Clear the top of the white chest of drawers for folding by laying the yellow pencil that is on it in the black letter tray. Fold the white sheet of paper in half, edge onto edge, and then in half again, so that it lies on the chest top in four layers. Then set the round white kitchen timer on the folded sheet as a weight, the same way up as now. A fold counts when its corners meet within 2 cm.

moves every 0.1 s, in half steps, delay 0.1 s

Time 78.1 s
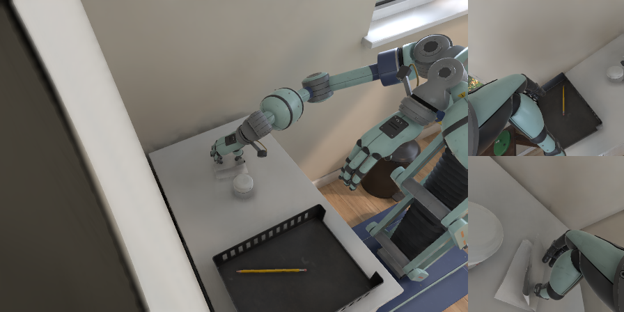C547 R478704432498597523400499494041t515519624i521574625m504575625r488575622e564668483 L558633358500600500590500543096t515512623i521394624m504394625r487393622e621614303

R504512505471500499500
R504516505475500498500
R502514506480500498500
R502508506488500498500
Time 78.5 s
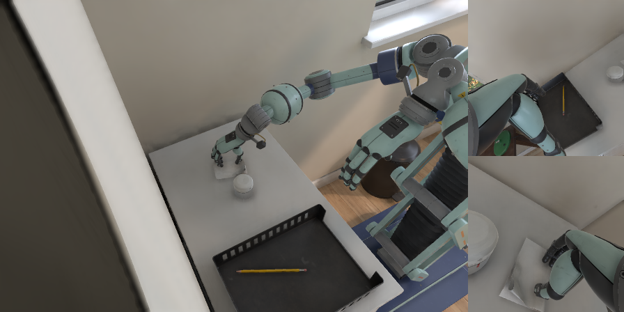C547 R478707432499600504400499494041t515519624i521574625m504575625r488575622e567670488 L558633358500600500590500543096t515512623i521394624m504394625r487393622e621614303

R503506503m500499500
hold
hold
R503492501t500501501
R503476501i500500501
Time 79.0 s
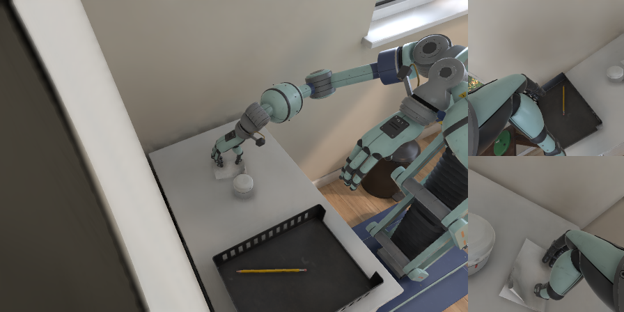C547 R479707432499600502400500495040t515519624i521574625m504574625r488575622e567670488 L558633358500600500590500543096t515512623i521394624m504394625r487393622e621614303

R504464498
R507458495498500501500m500501500
R508448492496500502500
R508442488496500500500t500499499i500500499
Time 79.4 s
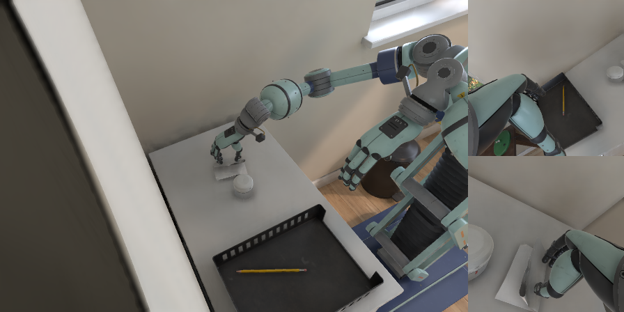C547 R479700431499600502400499494039t515520625i521574626m504574625r488575622e566668488 L558633358500600500590500543096t515512623i521394624m504394625r487393622e621614303

R508450488
R506460489497500499500
R504478494498500501500
R504490500
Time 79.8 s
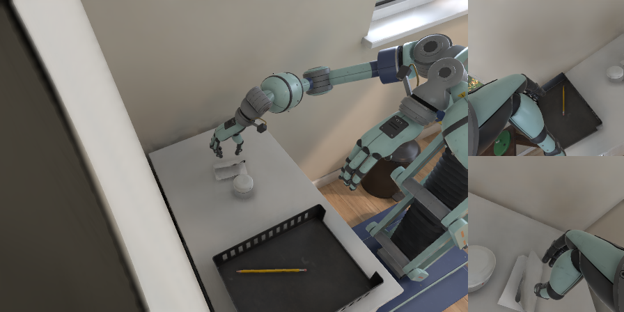C547 R480690428499600499400499495040t515519624i521574625m504575625r488575622e564665487 L558633358500600500590500543096t515512623i521394624m504394625r487393622e621614303

hold
hold
R501516513500486500500t500498500i500503500m500502500r500502500
R500532524500474500500
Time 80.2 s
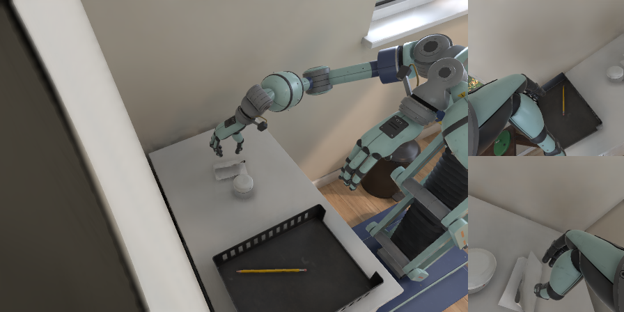C547 R480690428499600499400499493041t515519624i521574625m504575625r488575622e565665488 L558633358500600500590500543096t515512623i521394624m504394625r487393622e621614303

R499540529498470501500t500495500i500506500m500505500r500505500
R500540526498470501500t500495500m500505500r500505500
R502534514500482500500
R503528503500494500500
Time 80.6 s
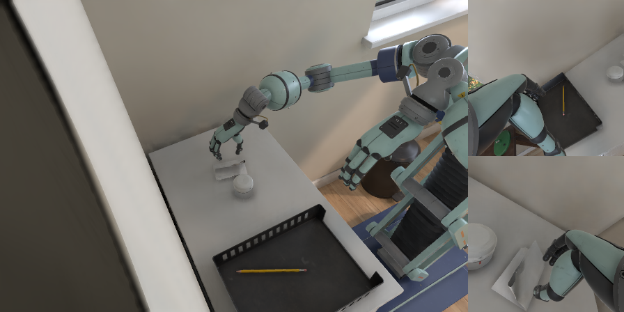C547 R479700434499600499404499471052t515513624i521580625m504581625r488581622e568667494 L558633359500600500590500543096t515512623i521394624m504394625r487393622e621614303

R504524494
R504522494
R503520497
R503520497
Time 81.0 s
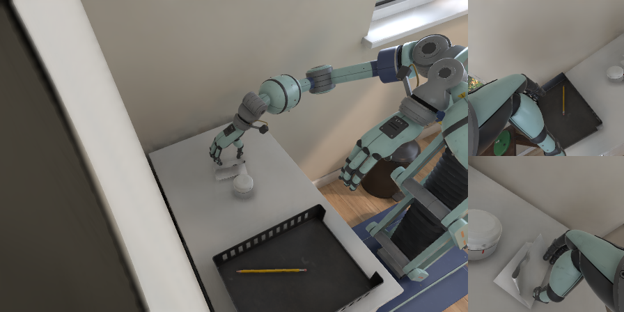C547 R479704432499600499404499470053t515513624i521581625m504581625r488581622e569669493 L558633358500600500590500543096t515512623i521394624m504394625r487393622e621614303

R504518498
R504518500
R503512501
R503508503
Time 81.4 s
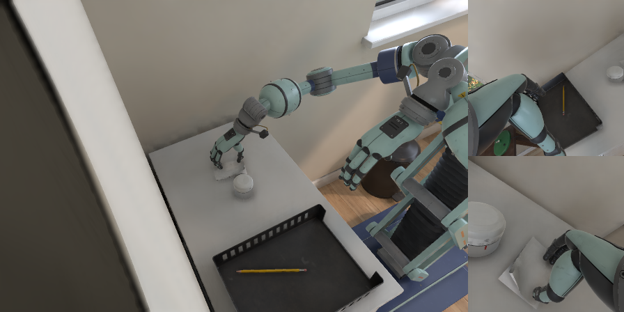C547 R479707432499600499404499471053t515513624i521581625m504581625r488581622e569670492 L558633358500600500590500543096t515512623i521394624m504394625r487393622e621614303

R503494501t500500501
R503478501e486488482
R504460498t501500501
R506446493
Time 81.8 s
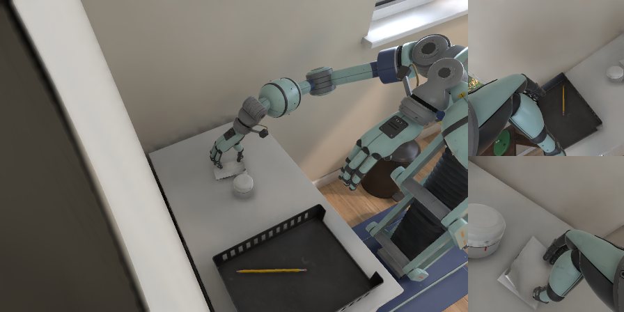C547 R479705432500600499404499471053t515513625i521581625m504581625r488581622e568668493 L557633358500600500590500543096t515512623i521394624m504394625r487393622e621614303

R507440486
R507442482t500500499
R505450482
R505462487
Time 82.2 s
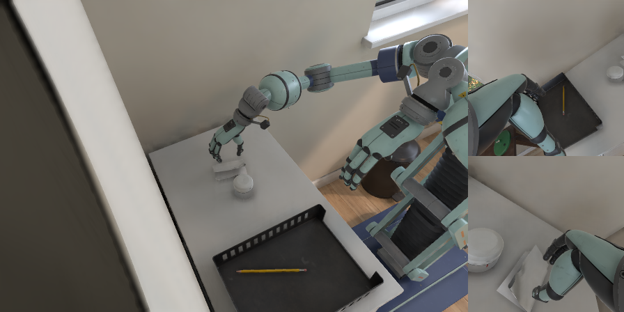C547 R480693428499600499404499471053t515513624i521581625m504581625r488581622e565665490 L558633358500600500590500543096t515512623i521394624m504394625r487393622e621614303

R506478493
hold
hold
hold
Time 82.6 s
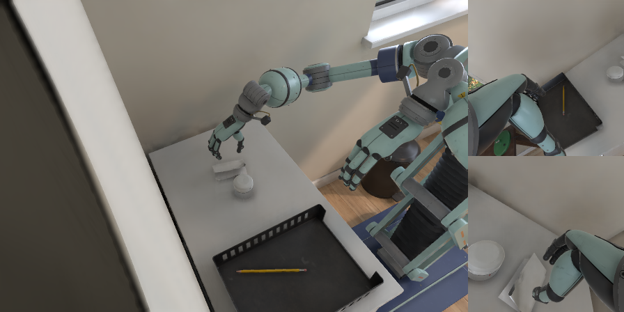C547 R480689427499600499404499471053t515513624i521581625m504581625r488581622e564664489 L558633358500600500590500543096t515512623i521394624m504394625r487393622e621614303

R511488484t500498500i500502500m500501500r500502500
R519476463500502500500
R525472443t500495500i500505500m500505500r500505500
R530478433500502500500t500499500i500501500m500501500r500501500
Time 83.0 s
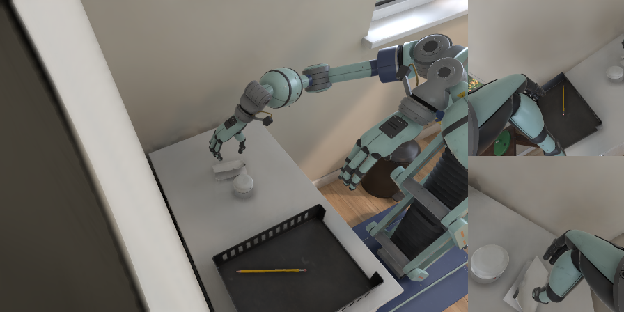C547 R482686421499600499404499471056t515511624i521582625m504582625r488583622e563663485 L558633358500600500590500543096t515512623i521394624m504394625r487393622e621614303

R532490429500504500500t500496500i500503500m500504500r500503500
R531502432t500499500i500501500m500501500r500501500
R527506442t500496500i500504500m500504500r500504500
R521506458498502501500t500493500i500507500m500506500r500507500
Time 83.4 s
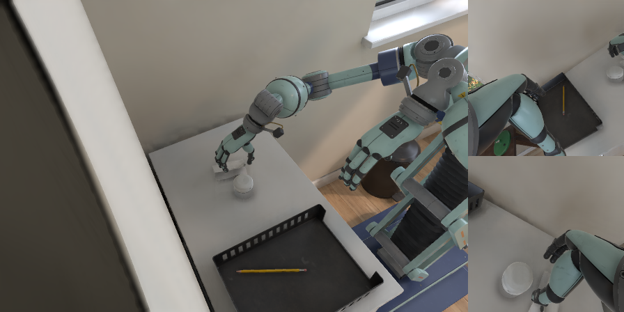C547 R488685406500600499404499473062t515508624i521585625m504586625r488586622e561665476 L558633358500600500590500543096t515512623i521394624m504394625r487393622e621614303

R513504479t500490500i500509500m500510500r500509500
R507502495500500500500t500490500i500510500m500510500r500510500
hold
hold
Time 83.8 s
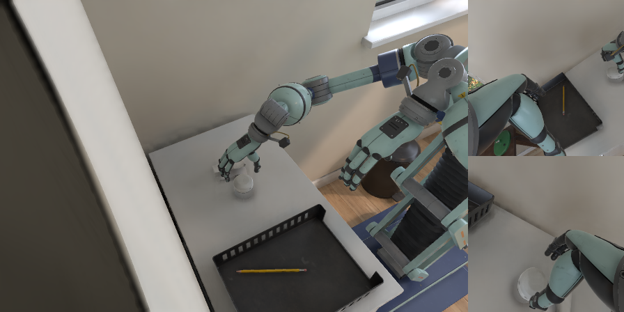C547 R490686401499600499403499474084t515497624i521597625m504596625r488597622e561666474 L558633358500600500590500543096t515512623i521394624m504394625r487393622e621614303

hold
hold
R503496503
hold
hold
